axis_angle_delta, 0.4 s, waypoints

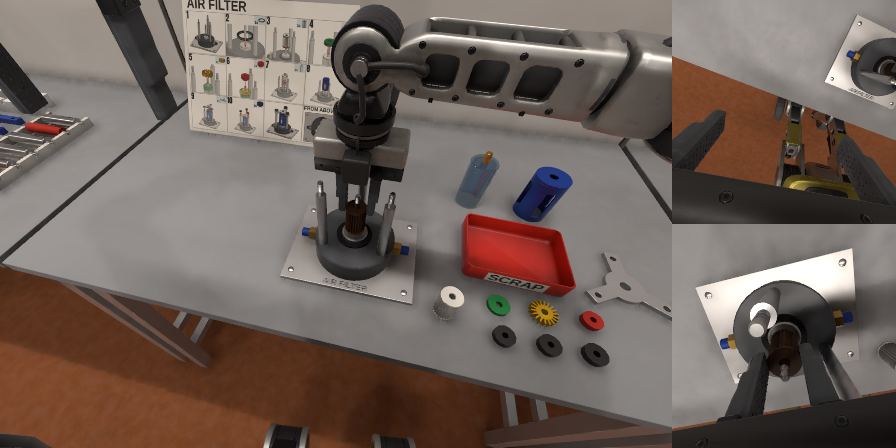R 418 1 119, 0 0 -100, -14 -99 0, 31. L 331 229 314, 0 0 -100, 0 -100 0, 110. Base. Head 5 50. Camera 117 7 428, 64 6 -77, 9 -100 0

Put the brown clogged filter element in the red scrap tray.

right position: 0.0 0.0 1.2; rotation: 0.37 0.51 0.78 0.6; gripper: 2.5
left position: 0.0 0.0 0.0
base: 0.0 0.0 -0.1
head: 0.0 -0.1
